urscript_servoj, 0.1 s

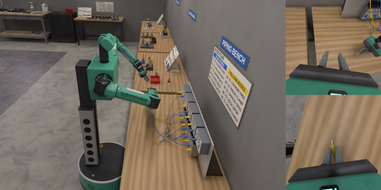R joints 73 0 -106 87 83 -54 -27, 433 197 48, -15 34 -93, 91 40 0, 13. L joints 28 106 -55 137 56 -27 37, 427 416 217, 58 -21 -79, -33 -94 0, 33. Torso joints 730. Base. Camera 366 -1591 1184, 1 87 -50, 100 1 3
servoj([1.2752, 0.0035, -1.8417, 1.5199, 1.4488, -0.9442, -0.4655]) # right
rq_move(225) # right
servoj([0.4891, 1.8566, -0.9627, 2.3850, 0.9759, -0.4783, 0.6458]) # left
rq_move(179) # left
set_torso([0.730])
set_base([0.000, 0.000, 0.0000])

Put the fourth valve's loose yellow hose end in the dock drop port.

servoj([1.3450, 0.0983, -1.8373, 1.6881, 1.4179, -0.9485, -0.3032]) # right
rq_move(254) # right
servoj([0.4901, 1.8548, -0.9640, 2.3861, 0.9714, -0.4806, 0.6493]) # left
set_base([0.000, 0.000, -0.0002])
